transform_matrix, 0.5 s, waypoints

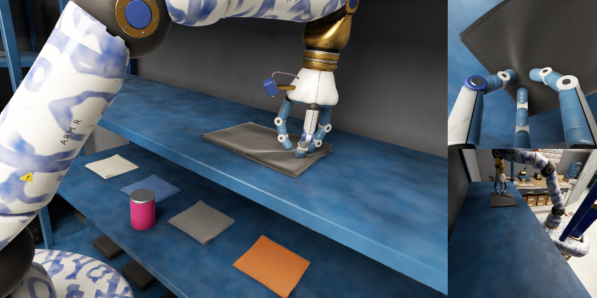R 522 184 1238, -1 0 -100, 26 96 0, 26, tips 0 -19 147, 18 10 147, -20 11 147. Camera 295 -276 1424, 15 91 -39, 99 -13 10
matrix: -0.964 0.265 -0.007 0.522 0.265 0.964 0.003 0.184 0.007 0.002 -1.000 1.238; gripper: 0.026; thumb: 0.000 -0.019 0.147; index: 0.018 0.010 0.147; middle: -0.020 0.011 0.147

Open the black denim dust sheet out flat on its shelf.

matrix: -0.964 0.265 -0.008 0.522 0.265 0.964 0.003 0.184 0.008 0.001 -1.000 1.237; gripper: 0.007; thumb: 0.000 -0.011 0.147; index: 0.009 0.006 0.147; middle: -0.011 0.007 0.146
